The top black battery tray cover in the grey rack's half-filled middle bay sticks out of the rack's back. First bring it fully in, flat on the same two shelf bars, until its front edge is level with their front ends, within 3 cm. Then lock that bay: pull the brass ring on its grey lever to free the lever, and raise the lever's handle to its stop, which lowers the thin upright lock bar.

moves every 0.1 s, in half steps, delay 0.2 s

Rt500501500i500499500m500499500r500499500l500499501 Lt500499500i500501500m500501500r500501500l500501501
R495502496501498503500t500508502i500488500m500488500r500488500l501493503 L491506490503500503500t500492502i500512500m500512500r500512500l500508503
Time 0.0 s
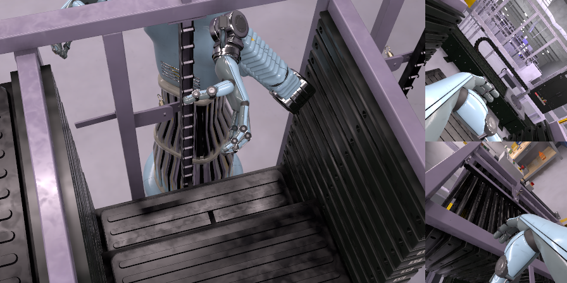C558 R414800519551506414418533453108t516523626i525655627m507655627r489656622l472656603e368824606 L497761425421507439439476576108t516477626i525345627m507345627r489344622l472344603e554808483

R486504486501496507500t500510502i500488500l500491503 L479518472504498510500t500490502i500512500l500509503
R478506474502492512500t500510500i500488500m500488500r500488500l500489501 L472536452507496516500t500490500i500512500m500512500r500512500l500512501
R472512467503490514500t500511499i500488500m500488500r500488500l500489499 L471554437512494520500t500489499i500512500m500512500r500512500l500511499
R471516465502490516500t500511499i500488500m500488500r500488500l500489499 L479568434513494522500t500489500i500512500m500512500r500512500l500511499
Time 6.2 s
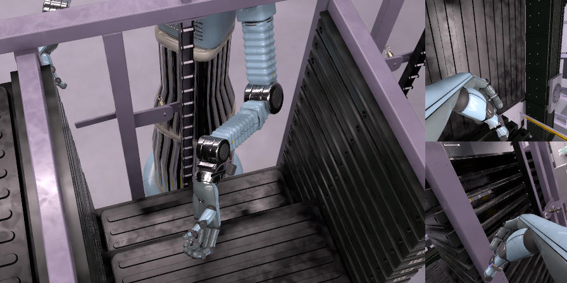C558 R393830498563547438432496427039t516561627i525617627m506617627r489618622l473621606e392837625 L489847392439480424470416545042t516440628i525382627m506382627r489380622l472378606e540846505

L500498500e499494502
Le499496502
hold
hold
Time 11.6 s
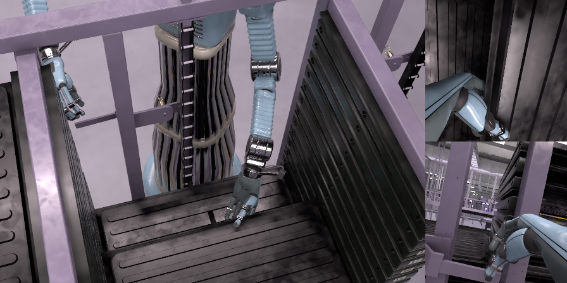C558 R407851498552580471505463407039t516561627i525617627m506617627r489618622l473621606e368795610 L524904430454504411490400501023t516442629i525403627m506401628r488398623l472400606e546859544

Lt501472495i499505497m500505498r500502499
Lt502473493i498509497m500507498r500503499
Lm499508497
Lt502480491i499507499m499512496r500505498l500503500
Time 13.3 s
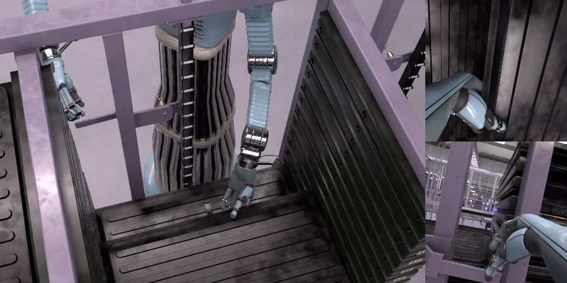C558 R407851498552580471505463407039t516561627i525617627m506617627r489618622l473621606e368795610 L520903439455502411490401503004t515428627i524409626m506405628r488395622l472407606e544860553

L464508606e497486594
L464508606e510480588
L467508605e519474583
L469508600e520472575
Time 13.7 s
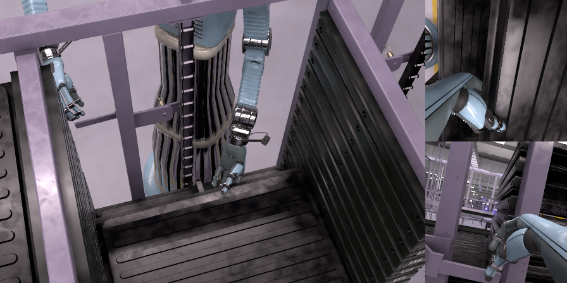C558 R407851498552580471505463407039t516561627i525617627m506617627r489618622l473621606e368795610 L514903459455502411490401503004t515427627i524409626m506405628r488395622l472407606e540859571

L472508592e522472565
L476508581e523472555
L483508571t503483493i499508496m500506495r500506499e514474546
L485508559e506478539
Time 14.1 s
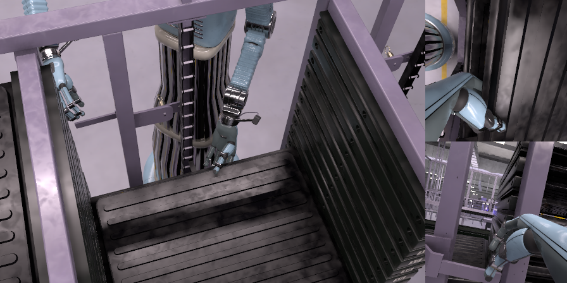C558 R407851498552580471505463407039t516561627i525617627m506617627r489618622l473621606e368795610 L508903476455502411490401503004t515427627i524409626m506405628r488395622l472407606e543854587

L490508548e505484530
L494508532e506490517
L497508523e508494507
hold
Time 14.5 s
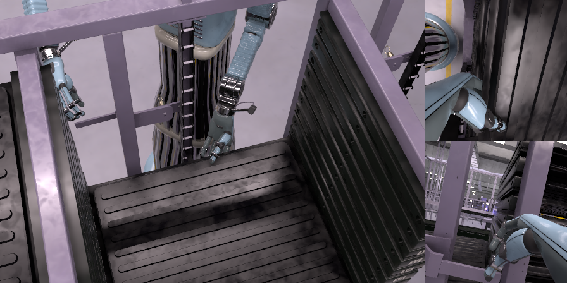C558 R407851498552580471505463407039t516561627i525617627m506617627r489618622l473621606e368795610 L505903484455502411491400503004t516428627i524409625m506406628r488395622l472407606e544850594

hold
Lt502487495i499506498m500504497r500504499
R501500503 Lt501496498i499502499m500501499r500502500
Lt500501500i500499500m500499500r500499500l500499500
Lt500502501i500497500m500496500r500497500l500496500
Lt500503500i500495500m500495499r500494500l500494500
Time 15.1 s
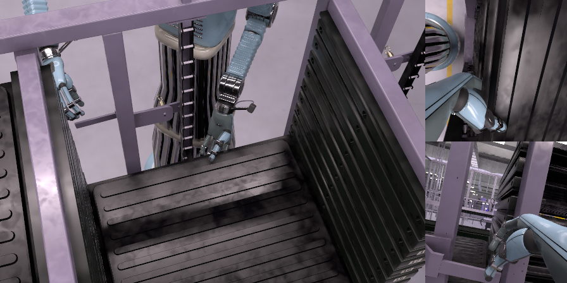C558 R407851498552580471505463407039t516561627i525617627m506617627r489618622l473621606e368795610 L505903485454502411491400502005t516429627i524410625m507406628r488395622l472407606e544849595

Lt500508499i500482501m500484498r500490500l500485501
L500502504t500510498i500483502m499485498r500495500l500485501
Lt502500498m499488499r500499500l501488500
Lt500500501m500498500l500493499
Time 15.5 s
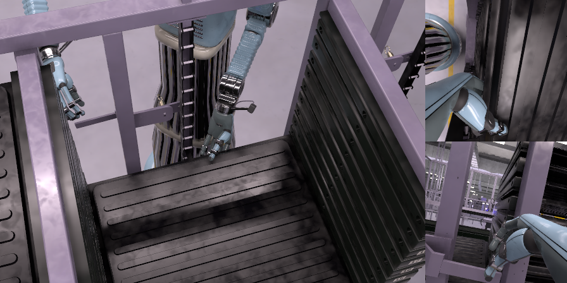C558 R407851498552580471505463407039t516561627i525617627m506617627r489618622l473621606e368795610 L505904486454503411491400501018t516434627i524402626m507397628r488389623l472399607e545849595

Lt500494500i501498500
Lm500503501
Lt500494497
Rt500505499i500495500m500495500r500495500l500495500 L500502504t500501499i500495500m500496500r500495500l500495500
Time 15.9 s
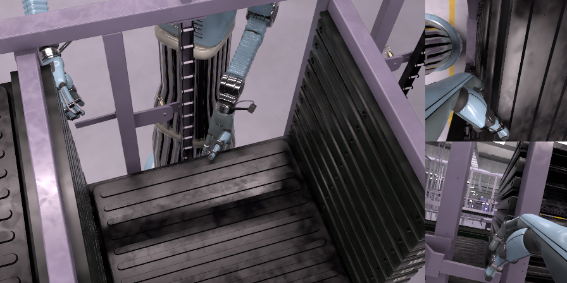C558 R407851498552580471505463407039t516561627i525617627m506617627r489618622l473621606e368795610 L505904486454504411491400501034t516438629i524390627m507387627r488387623l472386606e545849595

R503498499 L494502526t501504500i500494500m500494499l500494500
R504498501t500505499i500495500m500495500r500495500l500495500 L488502551499500502500t501506501m500495500
Rt500502500i500499500m500499500r500496500l500497500 L483496575494506510500e520456558
Rt500506499i500496499m500498499 L480492589490512520500t499503500e547442560
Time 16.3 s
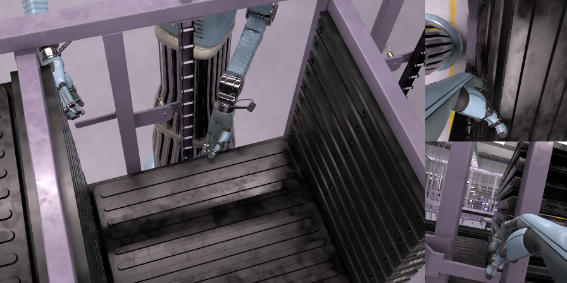C558 R407851498552580471505463407031t516566627i525613627m506613627r489615622l473617606e368795610 L504904489454504411491400501034t516435627i525385627m506385627r488384623l472381606e544848597

Rt500502500i500499500m500499500 L483490579488516525500t499500500e559444545
Rt500505500i500496500m500498500 L486488563484518528500e574454519
Rt500497500i500501500 L484484550484518530500e592466491
Rt500497500i500501500 L484482541486518531500t500495500i500505501m500505500r501505500l500505500e601476467
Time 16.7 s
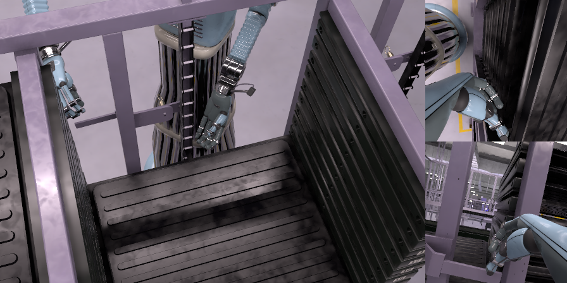C558 R407851499552580471505462407023t516571626i525610627m506611627r489611622l473614606e368795610 L500902506448492415504400507040t516440627i525383627m506383627r488383623l472380606e551837609

L482480534486520531500
L480478529484520528500t500496499i500505500m500505500r500505500l500505500
L475474525484518528500t500497499i500503500m500503500l500503500e588498404
L470470520484518530500t500497499e575506388
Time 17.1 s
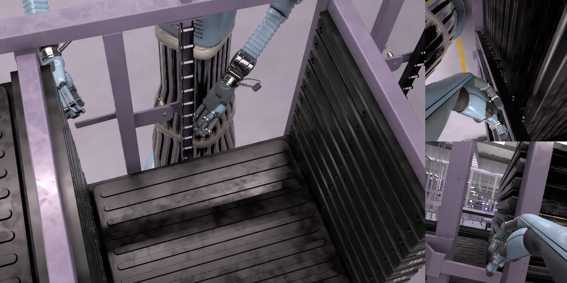C558 R407851499552580471505462407025t516568626i525610627m506610627r489611622l473614606e368795610 L496897516442470424528405516033t516436627i525387628m506387628r489386623l472383606e571832603

L467470517484518528500e554512386
L462466515484520528500e532518394
L455458510484520528500e513522402
L448450505484520528500e499524416
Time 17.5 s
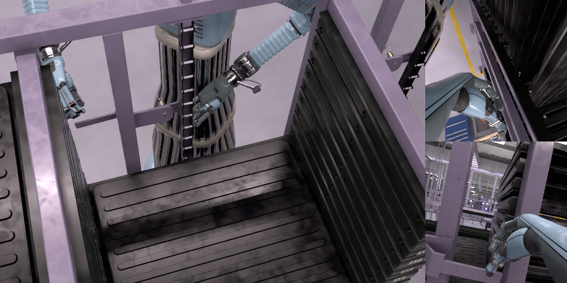C558 R407851499552580471505463407025t516568626i525610627m506610627r489611622l473614606e368795610 L489889522443449436551417521027t516433626i525389628m506389628r488388623l472386606e585833582

L441442498486516525500e490526429
L436436487489512522500e485524440
L449442482493508512500e489514468
L467456480
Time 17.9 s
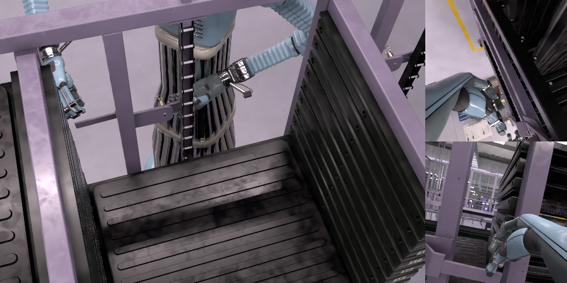C558 R407851499552580471505463407025t516568626i525610627m506610627r489611622l473614606e368795610 L478878524448431450569431522026t516432626i525390628m506389628r488388623l472386606e586838564

L484476487
hold
hold
hold
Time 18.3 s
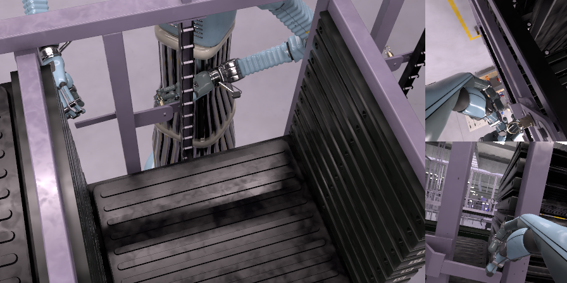C558 R407851499552580471505463407025t516568626i525610627m506610627r489611622l473614606e368795610 L470868520450427453574436521026t516432626i525390628m506389628r488388623l472386606e584840561

R508512497t500502502i500495500m500495500r500495500l500495500 L494490493t500497502i500505500m500505500r500505500l500505500
R516526491t500504500 L486480488t500496500
R524536488t500504500i500500501m500501500 L481472484t500496500i500501500m500501500
R527540485t500504499i500499500m500500499 L481470482t500496499i499502499m500500499r500502500
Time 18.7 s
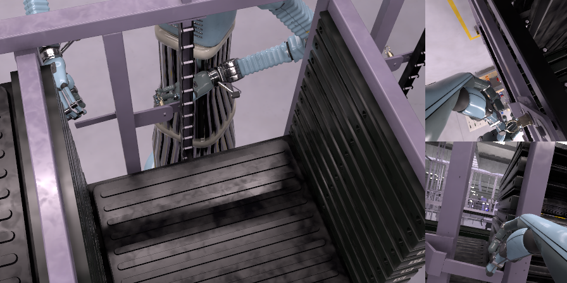C558 R408853498552580471506462407021t516570627i525608627m506607627r489608622l473611606e368796610 L469867519450427454574436521021t516430627i525392628m506392628r488391623l472389606e584840561

R524534488t500501500m500499500 L483472484t500499500i500501500m500501500
R518526492t499500500i500496499 L487480488t500498500i499504499m500503499
R510514496t500501499i500496499m500497500r500499500 L493488495t500494498i499507498m500505499
Rt500499499i500499500m500499500r499500500 L499496497t500502500i500499500m500501500
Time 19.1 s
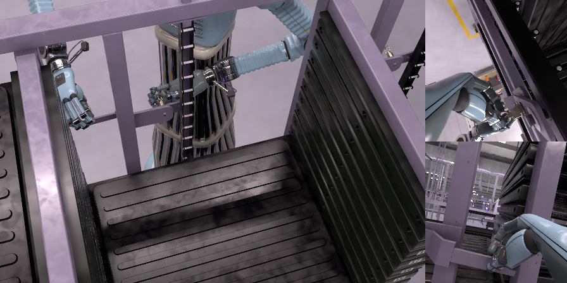C558 R414861495552580471506463407015t517574627i525606627m506606627r489606623l473609606e370806607 L465861516450427454574436521015t516426627i525395627m506394627r488394623l472391606e582841563

Ri500501500r499500500 Li501497501m500499501
Rt500502501i500496501m500496501r500495500l500495500 Lt500501501i501503501m500504501r500505500l501505500
Rt500504500 Lt500495500i500504500
Rt500504500i500495500m500495500r501495500l500499500 Li500505500m500505500r500505500l500505500
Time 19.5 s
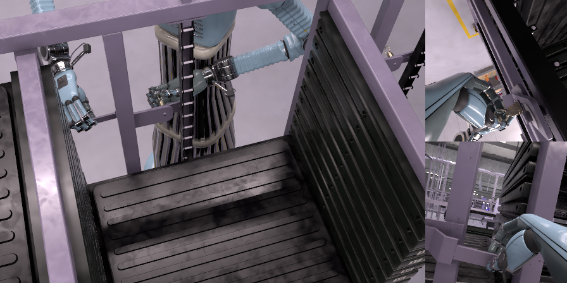C558 R415862495552580471505463407014t516574626i525604627m506604627r488606623l473609606e371808607 L465860515450427454574436521015t516426627i525395627m506395627r488394623l472391606e582842563

Rt500495501i500495500m500495500r500495500l500501500 Lt500501499i500505500m500505499r500506500l500505500
Rt500494501i500495500m500495500r500495500 Lt500499500m500505500r500506500l500505500
Ri500499500m500495500r500500499 Lt500495498i500499500m500505500r500506500l500505500
Rt500504499i499497499m500499499r500498499 Lt500502500i500498500m500499500l500504500
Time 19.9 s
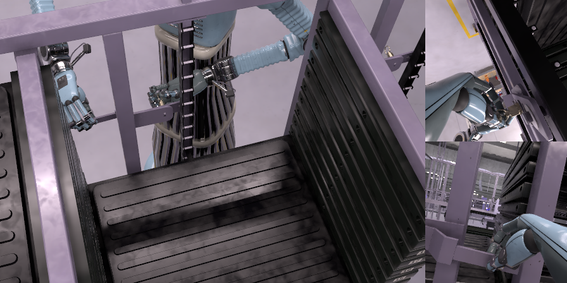C558 R415862495552580471506462407008t516574628i525598628m506598628r489600623l472607606e371808606 L465860515450427454574436521004t516422626i525402627m506403627r488402623l472398606e582842563

Rt501513496i498493497m500498498r500498499l500499500 Lt500501500
Rt501518494i498490496m500496497 Lt500501501
Rr500497499 Lt500503500
Rt501514492i498487496m500492498l500499500
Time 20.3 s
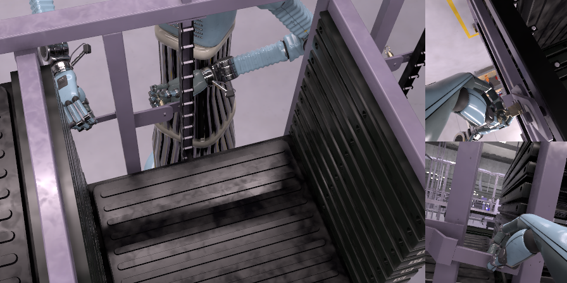C558 R415862494552580471506462407003t516576626i524596627m506597627r489599622l472607606e371808606 L465860515450427453574436521004t516422626i525401627m506402627r488406623l472403606e582842563

Lt500494498
R497500501t502513493m499492498 L499500502i499503500m500501500l500501500
R499510504r500497499l500499500 L496500509t501487496i499507498m500503499
R499518504e500504494 L495500517t501485494i498510497m500505498
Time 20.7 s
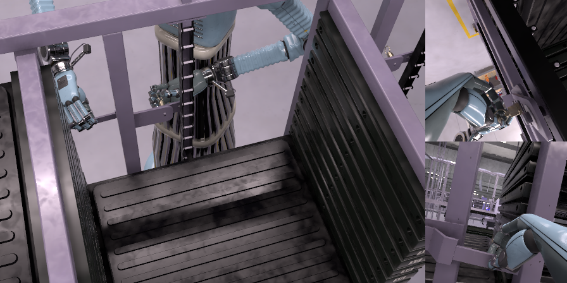C558 R415862494552580471506463407001t516578625i524595627m507595627r489598622l472606606e371808606 L465860515450427453574436521003t516421626i525401627m506402627r488406623l472403606e582842563

R499522504 L493500523
R497524503 L489502528t500488495i499507498
R497524503 L485506526t501489495m500502500
L487506523t501488494i499507498m500503500r500502500l500501500
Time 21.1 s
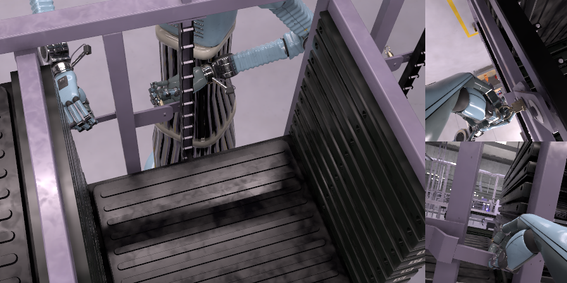C558 R415863494552580470506462408000t517579624i525595627m506595627r488598622l472606606e371807605 L465859518451426453574437522000t517413624i524406626m506406626r488406623l472404606e581842565

R497510501 Lt501484492i498511497m500507499r500504500l500503500
R497496501
R499496502
Lt501485492i497511497m499507499
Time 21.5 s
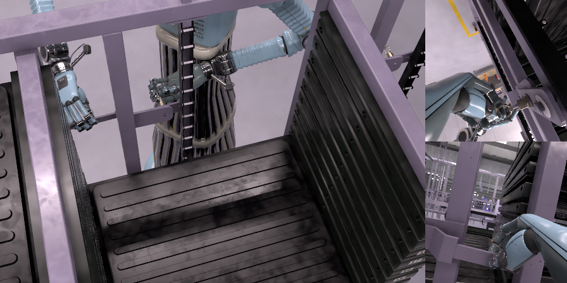C558 R415862494552580470506462408000t517579624i525595627m506596627r488598622l472606606e371807605 L464859520451426453574437522000t518412623i525408627m507408626r488409623l472406606e581842567

Li497511496
Lm499507498
R499514502 L488502508
R499506502500502506500 L488506508
R501494503497502514500 L488510508
